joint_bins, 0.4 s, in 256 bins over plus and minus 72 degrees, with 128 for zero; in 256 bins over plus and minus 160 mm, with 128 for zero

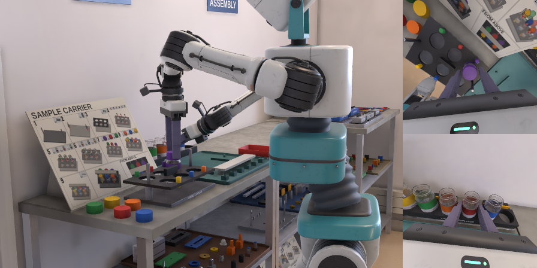R joints 88 74 -118 108 4 -45 102, 589 -449 55, 84 -22 -50, -26 -97 0, 46. L joints 107 -11 -110 65 115 -77 104, 458 -103 108, 0 0 -100, 56 -83 0, 53. Torso joints 359. Base. Camera -61 1422 446, 27 -95 -17, -96 -27 -2

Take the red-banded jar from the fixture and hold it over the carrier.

136 135 131 137 140 125 114 72 133 133 132 131 130 123 130 106 128 128 128 128
